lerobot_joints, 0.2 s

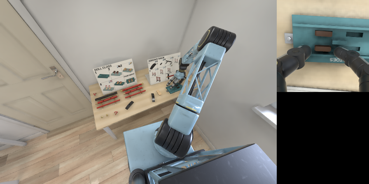R joints 46 54 12 91 -22 45 -120, 593 -457 50, -16 -1 -99, -15 99 1, 41, tips 0 -33 176, 30 120 161, 0 31 178, -30 121 160. Torso joints 504. Base. Camera 10 183 906, 56 -16 -81, -27 -96 0
{"j1.pos": 46.3, "j2.pos": 53.8, "j3.pos": 11.8, "j4.pos": 90.6, "j5.pos": -22.5, "j6.pos": 45.1, "j7.pos": -120.0, "grip.pos": 27, "thumb_x.pos": 0.0, "thumb_y.pos": -33.1, "thumb_z.pos": 176.0, "index_x.pos": 30.3, "index_y.pos": 120.0, "index_z.pos": 160.6, "middle_x.pos": 0.0, "middle_y.pos": 30.9, "middle_z.pos": 178.3, "ring_x.pos": -30.3, "ring_y.pos": 121.1, "ring_z.pos": 160.3, "t1.pos": 504.4, "forward.pos": 0.0, "left.pos": 0.0, "turn_left.pos": 0.0}

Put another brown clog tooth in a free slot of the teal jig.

{"j1.pos": 46.6, "j2.pos": 51.8, "j3.pos": 12.4, "j4.pos": 91.0, "j5.pos": -22.1, "j6.pos": 46.8, "j7.pos": -120.5, "grip.pos": 27, "thumb_x.pos": 0.0, "thumb_y.pos": -32.5, "thumb_z.pos": 176.0, "index_x.pos": 30.3, "index_y.pos": 122.8, "index_z.pos": 158.8, "middle_x.pos": 0.0, "middle_y.pos": 31.0, "middle_z.pos": 178.3, "ring_x.pos": -30.3, "ring_y.pos": 122.7, "ring_z.pos": 158.4, "t1.pos": 504.5, "forward.pos": 0.0, "left.pos": 0.0, "turn_left.pos": 0.0}
